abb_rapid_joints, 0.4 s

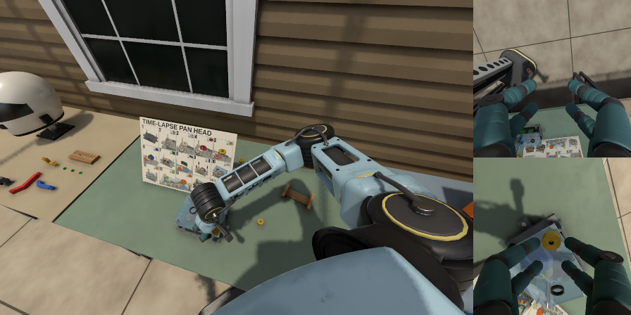R joints 68 36 -100 121 -124 78 166, 347 -70 86, 11 3 -99, -25 97 0, 31, tips 18 -23 131, 19 24 131, -19 21 131, -19 -21 131. L joints 96 120 -68 126 -76 113 44, 236 473 371, 0 0 -100, 82 57 0, 40, tips 19 28 131, 19 -28 131, -19 -28 131, -19 27 131. Torso joints 797. Base. Head -30 48. Camera 120 -38 676, 58 -34 -74, -50 -87 0
T_ROB_R: MoveAbsJ [67.9,35.8,-100.2,120.5,-124.3,78.4,165.8], vmax, fine, tool0;
T_ROB_R: g_MoveTo 30.6;
T_ROB_R: Set_thumb [18.4,-22.9,130.9];
T_ROB_R: Set_index [18.6,23.9,130.6];
T_ROB_R: Set_middle [-18.6,21.2,130.8];
T_ROB_R: Set_ring [-18.6,-21.2,130.6];
T_ROB_L: MoveAbsJ [95.7,119.7,-67.7,126.2,-75.5,113.2,43.9], vmax, fine, tool0;
T_ROB_L: g_MoveTo 40.0;
T_ROB_L: Set_thumb [18.6,28.1,131.1];
T_ROB_L: Set_index [18.6,-28.1,131.3];
T_ROB_L: Set_middle [-18.6,-28.1,131.3];
T_ROB_L: Set_ring [-18.6,27.5,131.2];
Set_torso [797.2];
Set_base [0.0,0.0,0.0];
Set_head [-30.0,48.0];

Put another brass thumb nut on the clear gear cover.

T_ROB_R: MoveAbsJ [68.7,36.2,-99.5,121.6,-123.1,79.4,165.5], vmax, fine, tool0;
T_ROB_R: g_MoveTo 29.3;
T_ROB_R: Set_thumb [18.4,-22.6,130.9];
T_ROB_R: Set_index [18.6,23.1,130.5];
T_ROB_R: Set_middle [-18.6,22.7,130.7];
T_ROB_R: Set_ring [-18.6,-22.3,130.6];
T_ROB_L: g_MoveTo 40.4;
T_ROB_L: Set_thumb [18.6,27.8,131.2];
T_ROB_L: Set_index [18.6,-28.5,131.3];
T_ROB_L: Set_middle [-18.6,-28.5,131.3];
T_ROB_L: Set_ring [-18.6,28.6,131.3];
Set_base [0.2,0.0,0.0];
